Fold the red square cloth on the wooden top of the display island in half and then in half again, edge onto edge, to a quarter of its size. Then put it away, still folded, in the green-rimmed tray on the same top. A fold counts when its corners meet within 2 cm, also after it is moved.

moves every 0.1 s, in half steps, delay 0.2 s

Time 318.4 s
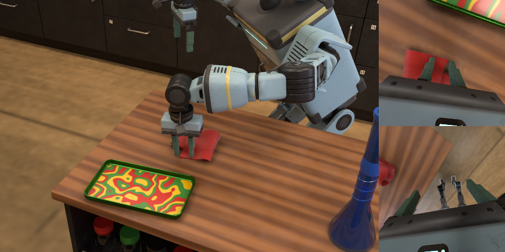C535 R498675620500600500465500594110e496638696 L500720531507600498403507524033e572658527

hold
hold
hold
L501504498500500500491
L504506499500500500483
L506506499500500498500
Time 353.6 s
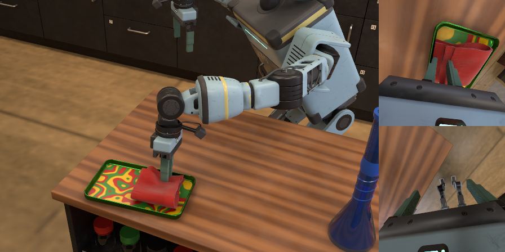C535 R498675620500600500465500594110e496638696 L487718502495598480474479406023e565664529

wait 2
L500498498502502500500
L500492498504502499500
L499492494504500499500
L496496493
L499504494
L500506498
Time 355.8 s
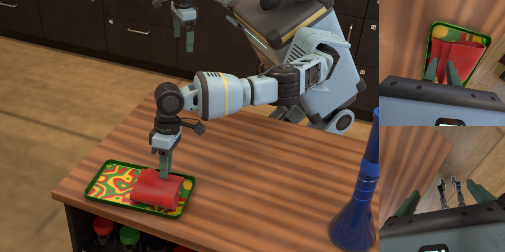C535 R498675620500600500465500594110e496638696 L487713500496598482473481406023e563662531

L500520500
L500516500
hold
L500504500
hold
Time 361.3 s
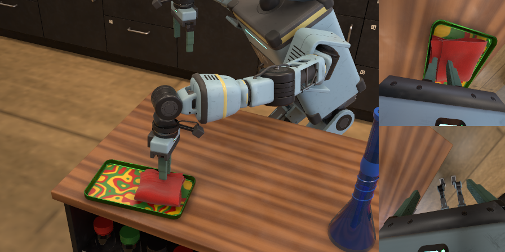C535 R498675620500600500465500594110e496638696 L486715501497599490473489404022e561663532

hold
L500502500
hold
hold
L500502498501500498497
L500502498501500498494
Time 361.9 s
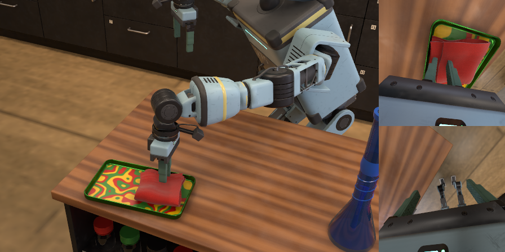C535 R498675620500600500465500594110e496638696 L486717501497599490473490404022e560664532

L500502498
L499502496498500500496
L499502496
L499502496498500500500
hold
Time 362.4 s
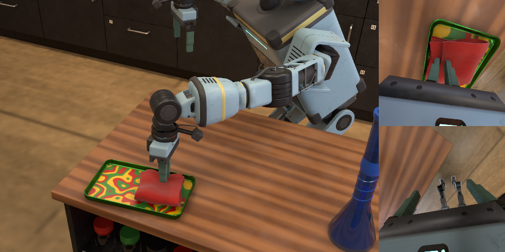C535 R498675620500600500465500594110e496638696 L486717500498599490473490404013e559665533

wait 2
L501500496500500500504
L500500494500500500508
L500500494504500499500
L499500494508500498500
L497500497510500498500
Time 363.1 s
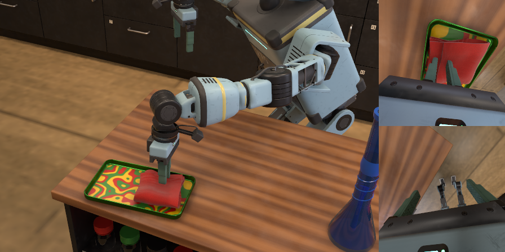C535 R498675620500600500465500594110e496638696 L486717499498599490473490404021e558665534

L498502500510500498500
L500500500
hold
hold
hold
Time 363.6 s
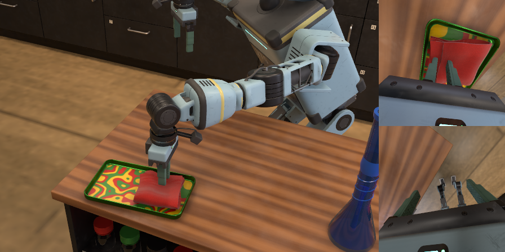C535 R498675620500600500465500594110e496638696 L486717498499600497473497404021e554667537

L500502500
L500502502502500500500
L499504502
hold
hold
L500500500
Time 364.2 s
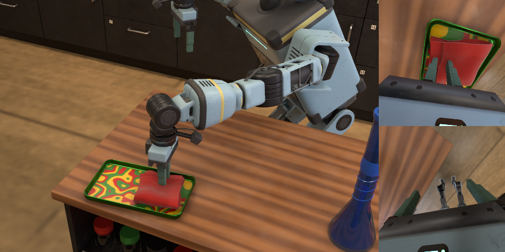C535 R498675620500600500465500594110e496638696 L486717499499600498473497404021e554667537

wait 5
L498500500502502500500e500514498
Re500500500 L500500500e494526500
L502502500504500499500e497524503
L502502500e500514502
hold
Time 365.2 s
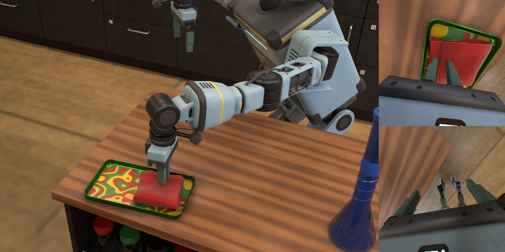C535 R498675620500600500465500594110e496638696 L486717499500600499472499404021e553670537

hold
hold
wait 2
L502502501502498500497
L503504503504498499492
hold
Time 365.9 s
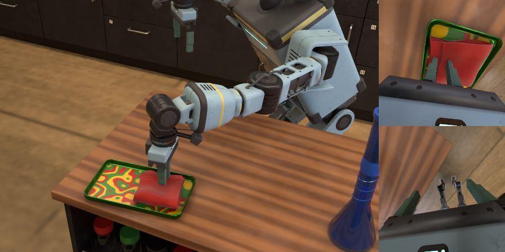C535 R498675620500600500465500594110e496638696 L486717499500600500473500404020e553671537

L499502502500500500497
L499502502498500500500
L498502500496500501500
hold
hold
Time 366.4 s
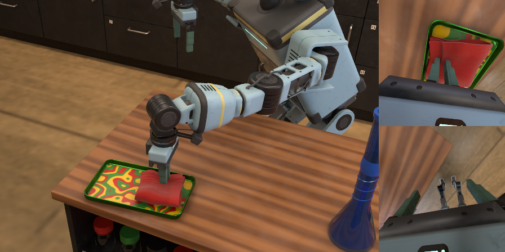C535 R498675620500600500465500594110e496638696 L487717500500600500473500404012e553672537

L501502504
L502502508
L501500506500502500500
hold
hold
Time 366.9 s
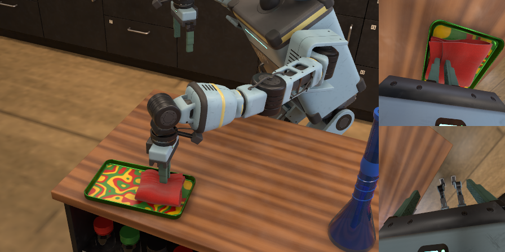C535 R498675620500600500465500594110e496638696 L487717500500600499473499404012e556672535

L500496500
L500490500498500500503
L500486502
L504484499498500500506
L507486494498500500500
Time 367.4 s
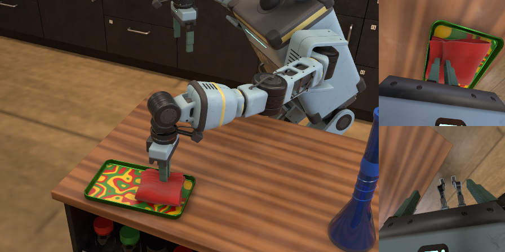C535 R498675620500600500465500594110e496638696 L487716501499600498473498404015e556671534

L508492492
L505496495
L501498498
hold
hold
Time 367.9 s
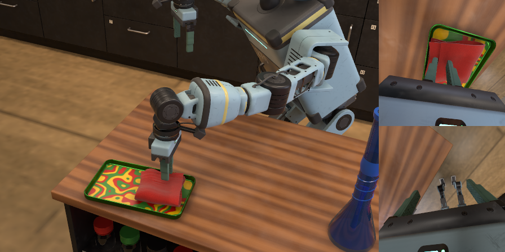C535 R498675620500600500465500594110e496638696 L488713499499600497473497404021e558670533

L508504500506500499503
L514510498510500498500
L512514499510498498500
L506514499510498498500
L500512500
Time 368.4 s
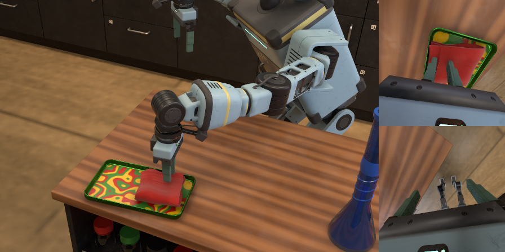C535 R498675620500600500465500594110e496638696 L490714499500600502473502404024e558670533

L500510500
L500508500500500500497
hold
L500504500
L500504500500500500509
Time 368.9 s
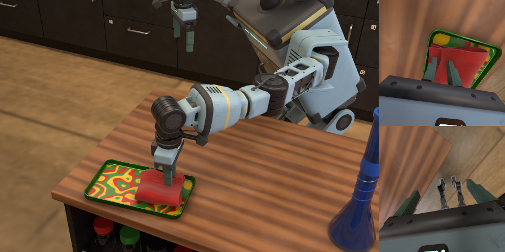C535 R498675620500600500465500594110e496638696 L490717499501600505474505404024e556671534

hold
hold
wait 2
L500502498500502498496
L501504498501502498492
L500504498
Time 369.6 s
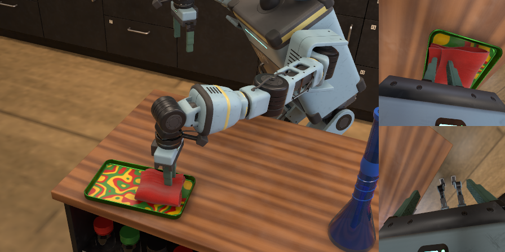C535 R498675620500600500465500594110e496638696 L490717499501600505473505404023e556671534

L499502496500500500497
L499502496
hold
L500504498
hold
hold
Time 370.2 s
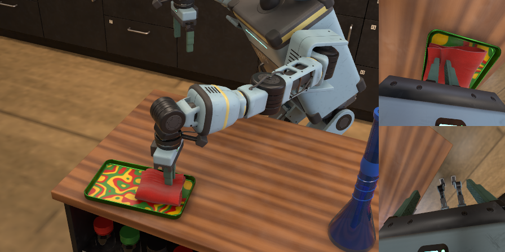C535 R498675620500600500465500594110e496638696 L490717498501600505473505404014e555671536

L499500496498500500496
L499498496494500501493
L499498496492500502500
L499498496492500502500
L499496496494500501500
L499496496496500501500
hold
